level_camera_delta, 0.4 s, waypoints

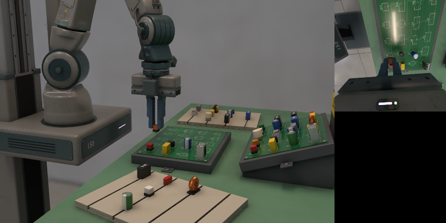R -26 247 882, 0 100 0, 94 0 -33, 12. Camera 327, 0 24 97, 100 -1 0

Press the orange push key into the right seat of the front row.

R500524501500500500488
